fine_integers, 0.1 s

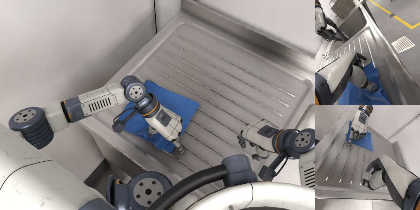R 215 -453 83, -1 -1 -100, 88 48 -1, 14, tips 15 26 124, 15 67 126, 6 43 74, -10 40 66, -21 39 59. L 303 -237 13, -1 1 -100, 61 79 1, 64, tips 16 7 124, 15 -100 125, 6 -44 74, -10 -40 66, -21 -39 60. Camera -58 -207 846, 51 -2 -86, -13 -99 -5
21536,-45297,8340,-15959,-27045,182,1381,1484,2636,12431,1524,6712,12576,606,4320,7439,-1006,3992,6609,-2101,3900,5934,30255,-23745,1304,-10140,-29632,-187,6352,1585,653,12374,1481,-10037,12503,634,-4361,7435,-995,-4023,6609,-2098,-3870,5997

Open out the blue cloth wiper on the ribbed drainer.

21562,-45306,8334,-15956,-27041,184,1413,1472,2608,12474,1507,6717,12576,594,4330,7481,-1023,3997,6582,-2065,3897,5915,30585,-23523,1104,-10388,-29511,-62,6246,1495,532,12465,1472,-10062,12522,632,-4362,7445,-1000,-4032,6608,-2068,-3861,6001
